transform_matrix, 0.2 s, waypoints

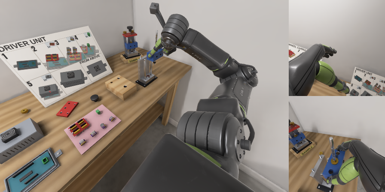R 383 -519 201, 64 -1 -77, -1 -100 0, 80, tips 14 1 125, 23 96 126, 6 96 125, -10 43 55, -22 42 51. L 398 191 466, 65 -64 -41, -76 -54 -37, 96, tips 15 12 123, 21 -106 124, 4 -106 125, -13 -107 122, -28 -104 102. Base. Head -50 45. Camera 73 -64 441, 45 -54 -71, -76 -64 0
right matrix: 0.771 -0.007 0.636 0.383 -0.003 -1.000 -0.007 -0.519 0.636 0.004 -0.771 0.201; gripper: 0.080; thumb: 0.014 0.001 0.125; index: 0.023 0.096 0.126; middle: 0.006 0.096 0.125; ring: -0.010 0.043 0.055; little: -0.022 0.042 0.051
left matrix: -0.014 -0.759 0.651 0.398 -0.554 -0.536 -0.637 0.191 0.832 -0.370 -0.413 0.466; gripper: 0.096; thumb: 0.015 0.012 0.123; index: 0.021 -0.106 0.124; middle: 0.004 -0.106 0.125; ring: -0.013 -0.107 0.122; little: -0.028 -0.104 0.102
base: 0.000 0.000 0.000
head: -0.871 0.787

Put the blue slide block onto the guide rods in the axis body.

right matrix: 0.771 -0.010 0.637 0.383 -0.005 -1.000 -0.010 -0.519 0.637 0.005 -0.771 0.202; gripper: 0.065; thumb: 0.017 0.039 0.120; index: 0.022 0.080 0.127; middle: 0.006 0.074 0.123; ring: -0.010 0.044 0.055
left matrix: -0.014 -0.759 0.651 0.397 -0.554 -0.537 -0.637 0.192 0.833 -0.370 -0.412 0.466
